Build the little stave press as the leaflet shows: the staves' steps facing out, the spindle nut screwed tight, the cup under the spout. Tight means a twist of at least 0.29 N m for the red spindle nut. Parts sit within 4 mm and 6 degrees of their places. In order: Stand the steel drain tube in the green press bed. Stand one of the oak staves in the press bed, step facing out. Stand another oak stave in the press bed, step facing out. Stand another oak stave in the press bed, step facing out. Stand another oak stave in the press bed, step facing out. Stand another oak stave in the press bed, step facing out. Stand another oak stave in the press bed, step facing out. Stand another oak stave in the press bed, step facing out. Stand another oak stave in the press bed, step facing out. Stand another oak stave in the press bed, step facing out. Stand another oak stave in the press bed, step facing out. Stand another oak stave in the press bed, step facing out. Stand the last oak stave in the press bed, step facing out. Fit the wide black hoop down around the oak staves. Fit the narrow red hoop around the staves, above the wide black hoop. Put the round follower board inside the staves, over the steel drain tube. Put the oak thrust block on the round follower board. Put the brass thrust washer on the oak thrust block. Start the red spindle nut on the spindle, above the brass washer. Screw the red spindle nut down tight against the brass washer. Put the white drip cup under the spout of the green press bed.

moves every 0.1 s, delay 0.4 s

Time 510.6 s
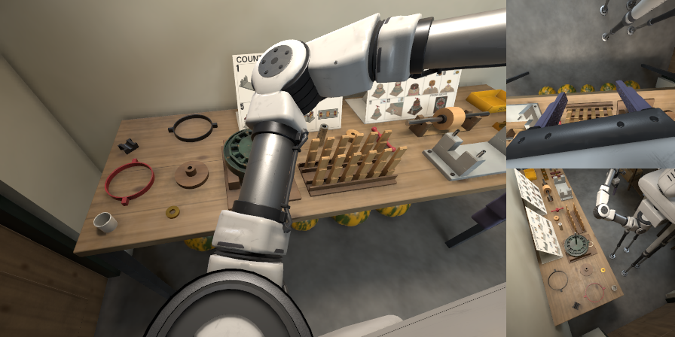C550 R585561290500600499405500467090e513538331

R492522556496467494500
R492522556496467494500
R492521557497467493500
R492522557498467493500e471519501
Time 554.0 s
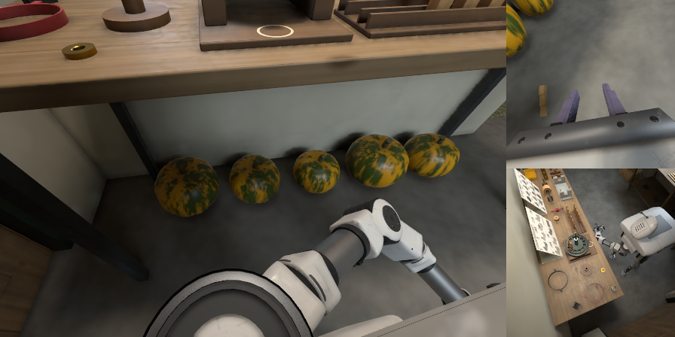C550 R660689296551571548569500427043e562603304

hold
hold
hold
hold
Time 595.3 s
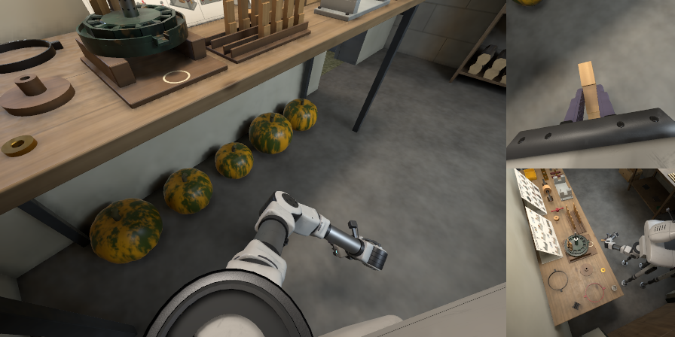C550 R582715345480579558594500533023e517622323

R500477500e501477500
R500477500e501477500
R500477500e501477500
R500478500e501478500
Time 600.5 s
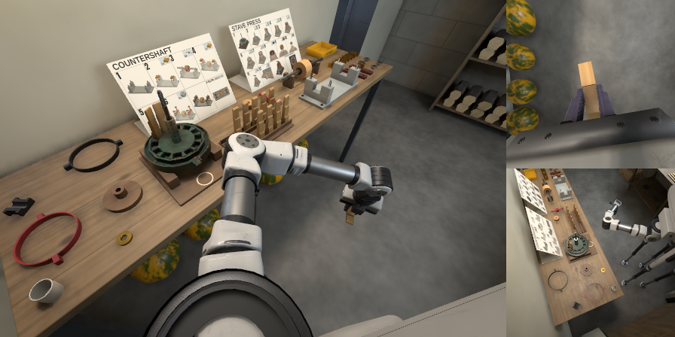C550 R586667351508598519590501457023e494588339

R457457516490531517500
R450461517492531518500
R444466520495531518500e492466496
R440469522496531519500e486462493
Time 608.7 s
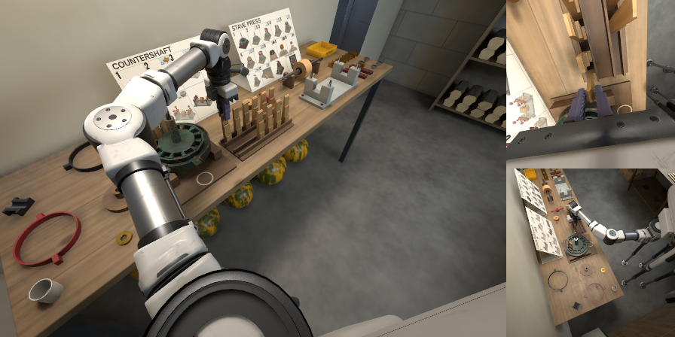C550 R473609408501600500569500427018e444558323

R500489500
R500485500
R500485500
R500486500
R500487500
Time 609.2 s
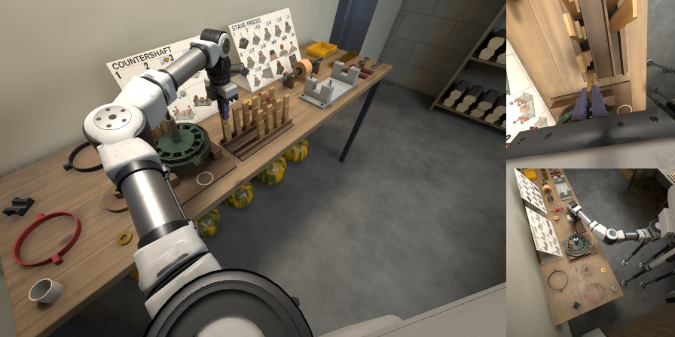C550 R473608408500600500569500427007e444558323

R500492500
R500497500
hold
hold
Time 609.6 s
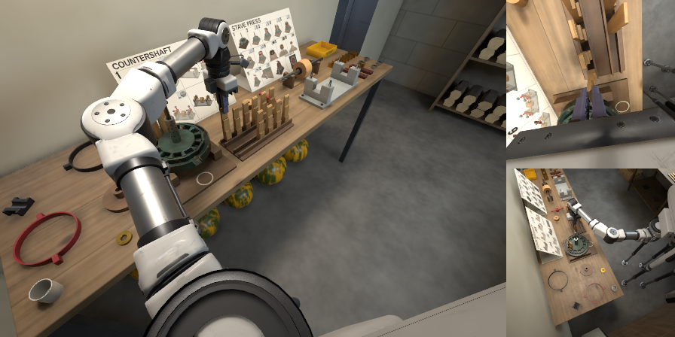C550 R473602408501600500569500427007e445555323

R499488499500507500500
R497476497501516500500
R493468491501523500500
R488470485500527501500
R484475480500528500500
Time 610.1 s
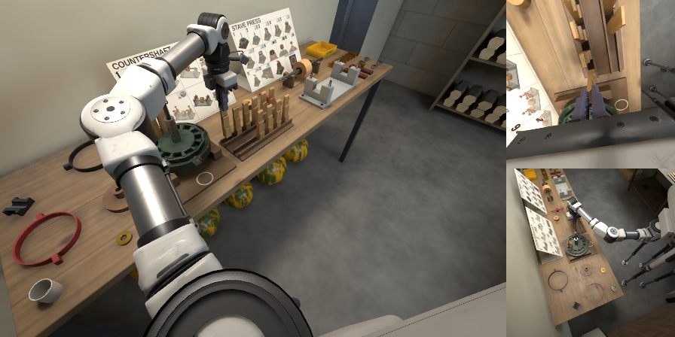C550 R473600408501600500569500427007e445554323

R481480476499529500500
R478485472499529500500
R477489469500529500500
R474493466500529500500
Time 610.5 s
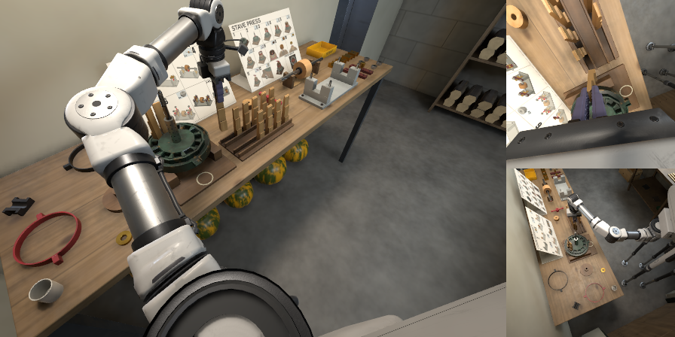C550 R471589404500600501545501410007e443549320

R472496464499529500500
R472498465499528500500
R471498467499528500500e477500467
R470498471500529500500e481495467
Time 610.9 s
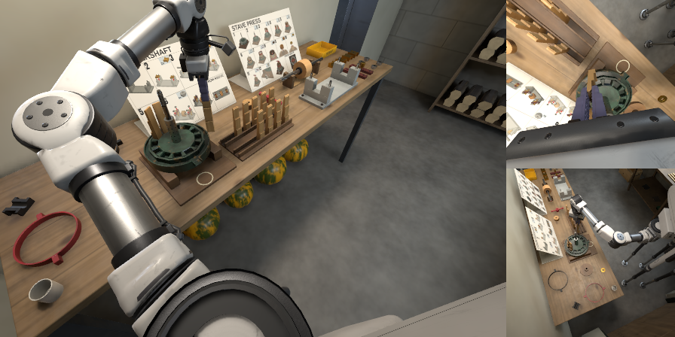C550 R462582393500600501504501400007e433546310

R470498476500529499500e485496472
R469499483499529500500e488504479
R468499491499529500500e492505487
R466500502500529500500e498497495
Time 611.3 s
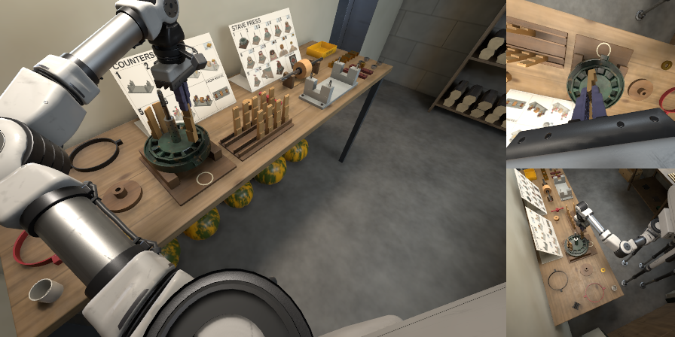C550 R451581378500600500464500407007e422547296

R464499512500529500500e504494503
R463500521500529501500
R465503526500528501500
R474510522500521501500
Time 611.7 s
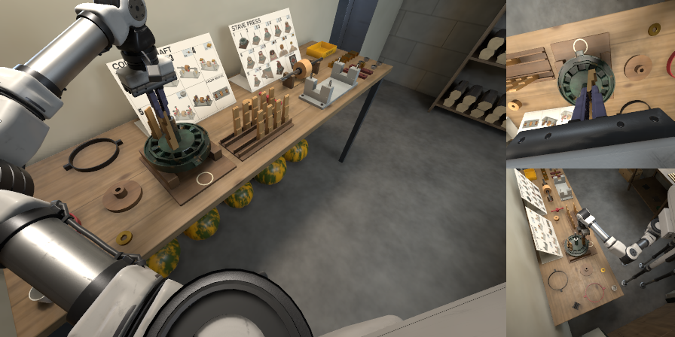C550 R438581371501600500429500430007e417548287

R485515513501512501500
R494511506501505501500
R498504502
hold
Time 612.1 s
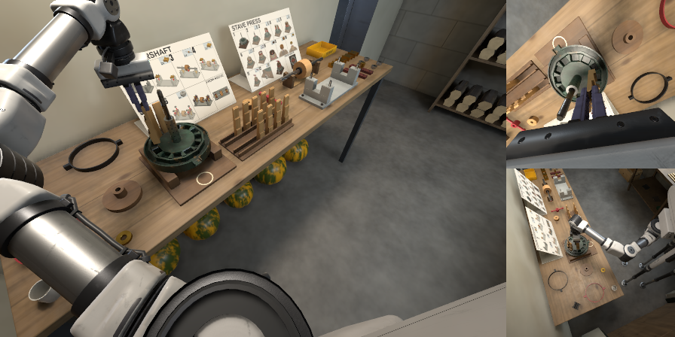C550 R423580378501600499407501464007e419547292

hold
R501505499
R502509499
R501512499
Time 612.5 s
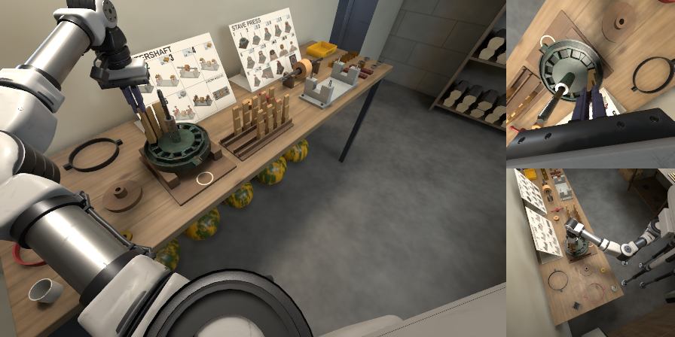C550 R419585381500600499403500475007e420549295

R500512500
R500512500
R500511500
R500507500
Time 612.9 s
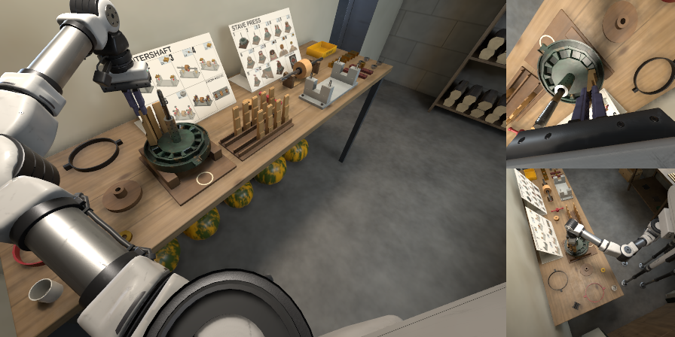C550 R419587381500600499403500475007e419550294

hold
hold
R500501500500500500514
R500501500500500500511
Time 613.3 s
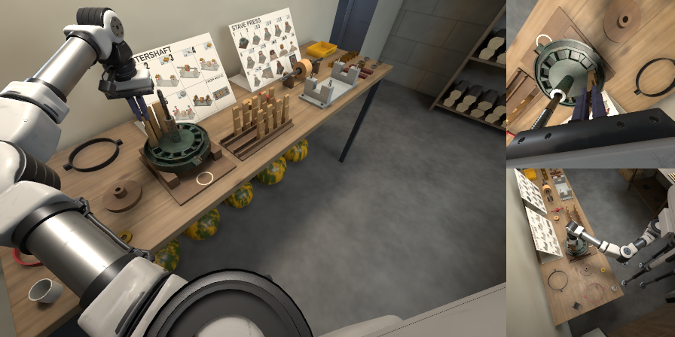C550 R419591381500600499403500475007e418553294

hold
hold
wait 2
R500494500
R500484500
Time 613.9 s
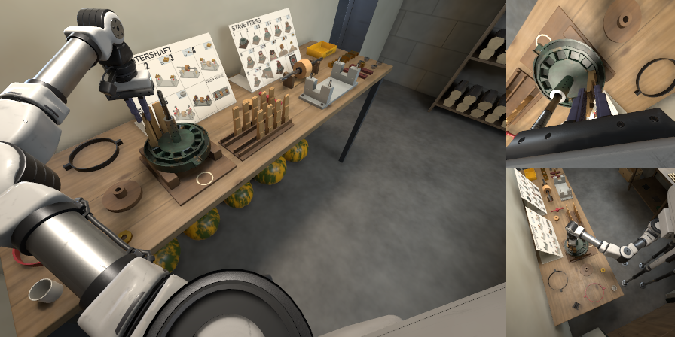C550 R419592381500600499403500475021e418553294

R500476500
R500474500
R500481500
R500491500
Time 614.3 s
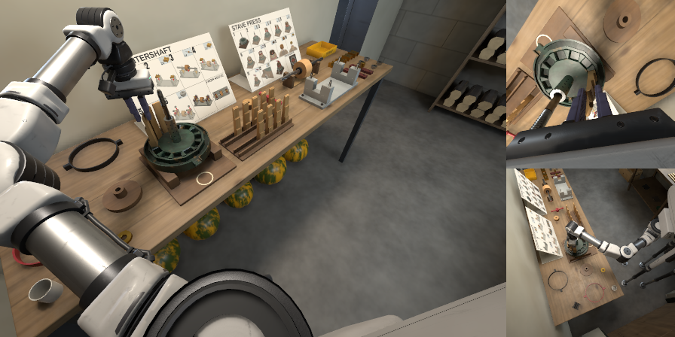C550 R419591381500600499403500475018e418553294

hold
hold
B501499501
B505496506
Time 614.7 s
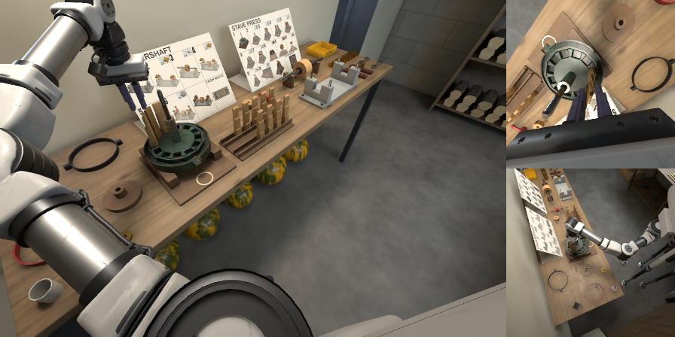C550 R419582381500600499403500475018e420548295

B514490517
B525483530
B535477542
B543471551
B549467559
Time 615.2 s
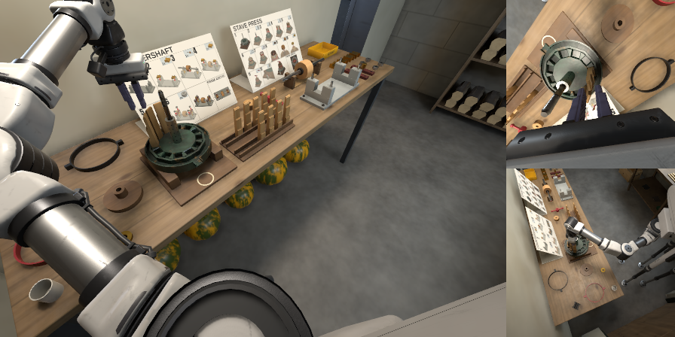C550 R419581381500600499403500475018e421548295

B554465565
B557464568
B557464568
B554465565
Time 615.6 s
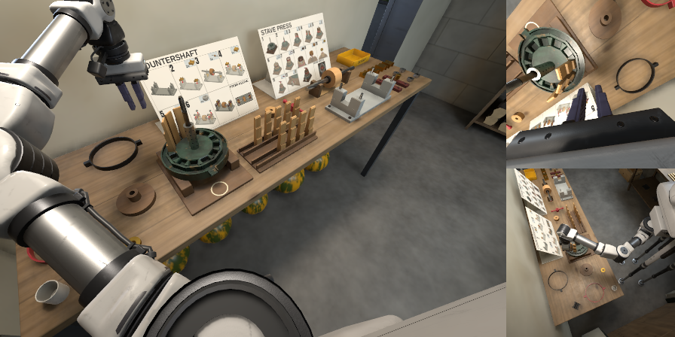C550 R419582381500600499403500475018e422548294

B550468560
B544471553
B536476544
B527482533
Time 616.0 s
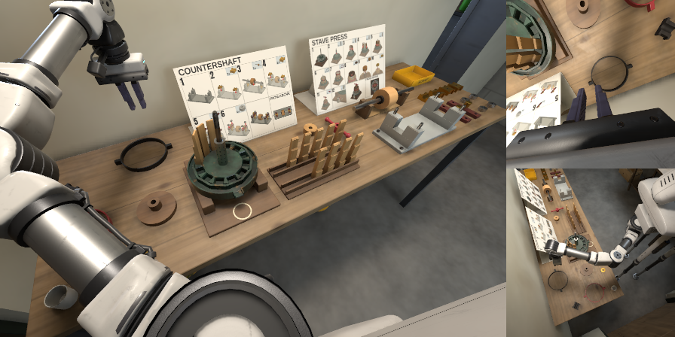C550 R419582381500600499403500475018e422548294

B516489520
hold
hold
R502498499500499500504 B500500500
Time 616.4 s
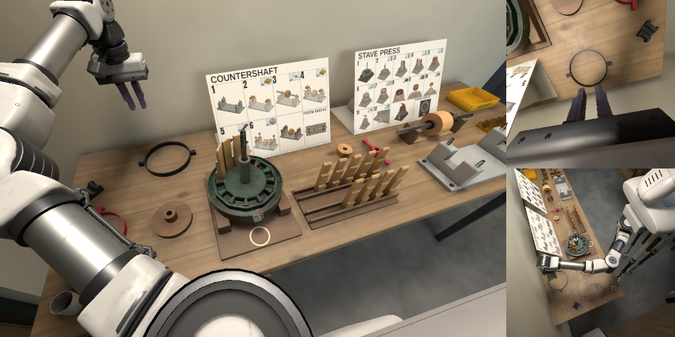C550 R419582381500600499403500475018e421548294

R511496499500496500500
R524495500500492500500
R542496498500487500500
R556499496500482500500
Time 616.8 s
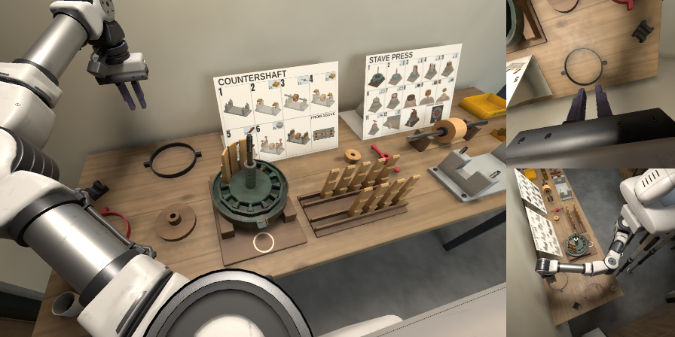C550 R419581381500600499403500475018e421548295

R563505496500480500500
R564507496500479500500
R565508496500479499500
R565508495500479499500
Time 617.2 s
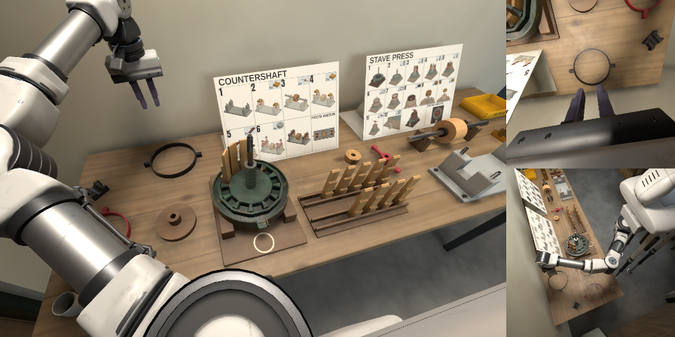C550 R432580381500600500408500461022e421547295

R565509494499479499500
R564508493499479499500
R564508490500479499500
R563508486500479500500e518488514
